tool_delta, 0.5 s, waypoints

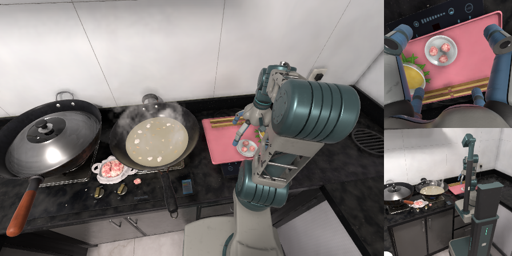R 249 565 467, -1 100 -1, -59 0 81, 154, tips 0 -86 158, 87 0 158, 0 87 158, -87 0 158. Base. Head 2 49. Camera 756, 0 75 66, 100 0 0

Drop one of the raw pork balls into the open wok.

R495498558500509497458t500523500i478500500m500478500r522500500 B500500500 E501500
